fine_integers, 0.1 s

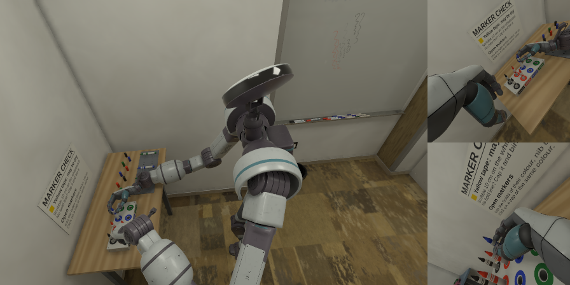R 760 -18 914, 5 100 1, 100 -5 -4, 10, tips 22 47 153, 34 77 155, 9 78 154. L 581 227 1045, 0 0 -100, -94 34 0, 40, tips 21 -28 153, 34 -88 154, 9 -88 154. Base. Camera 189 689 2056, -1 -72 -69, -100 5 -5
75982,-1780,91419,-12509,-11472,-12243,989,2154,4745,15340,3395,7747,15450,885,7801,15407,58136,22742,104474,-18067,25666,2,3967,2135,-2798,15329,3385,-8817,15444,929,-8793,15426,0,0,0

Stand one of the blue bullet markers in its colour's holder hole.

75982,-1780,90416,-12521,-11482,-12236,0,2257,5541,15116,3329,7341,15342,924,7492,15254,58133,22738,104451,-18068,25670,4,3992,2147,-2805,15332,3384,-8762,15469,929,-8741,15421,-16,8,0
